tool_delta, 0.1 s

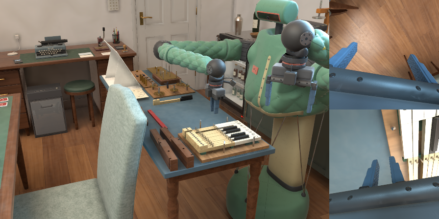R 228 639 1478, 0 100 -1, 35 0 -94, 23. L 368 391 935, 0 100 0, 87 0 -49, 110. Camera 1557, -1 39 92, 100 2 0

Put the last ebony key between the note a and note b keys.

R501447500500500500500 L500500500
